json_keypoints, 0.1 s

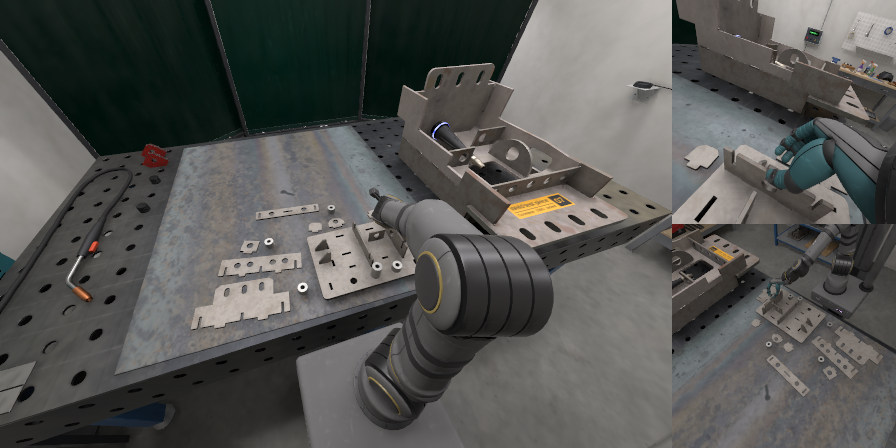R 432 -196 116, 47 0 -88, 0 -100 0, 20, tips 12 23 104, 18 56 105, 4 56 105. Base. Camera 16 135 628, 65 -21 -73, -30 -95 0
{"arm": {"points": [375.4, -196.6, 221.8, 431.6, -176.6, 115.9, 431.6, -216.3, 115.8], "thumb": [12.5, 23.4, 104.0], "index": [18.0, 55.8, 105.2], "middle": [3.7, 55.5, 104.9]}, "base": [0.0, 0.0, 0.000]}

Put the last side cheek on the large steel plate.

{"arm": {"points": [374.7, -197.2, 212.9, 430.7, -177.2, 106.8, 430.7, -216.9, 106.8], "thumb": [12.6, 23.2, 104.1], "index": [18.1, 56.1, 104.9], "middle": [3.7, 55.8, 104.7]}}
